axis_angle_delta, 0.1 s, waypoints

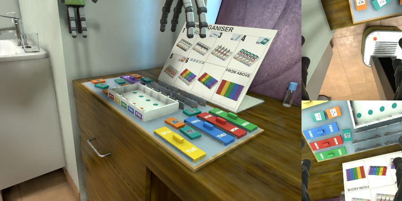R 635 -30 263, 0 0 -100, 0 100 0, 126, tips 18 -74 147, 18 74 147, -18 74 147, -18 -74 147. L 405 365 216, 0 0 -100, 0 -100 0, 126, tips 18 74 147, 18 -74 147, -18 -74 147, -18 74 147. Base. Camera 314 -554 309, 38 84 -39, 92 -40 4

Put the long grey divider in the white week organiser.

left thumb: 0.0 -0.1 0.0; middle: 0.0 -0.2 -0.1
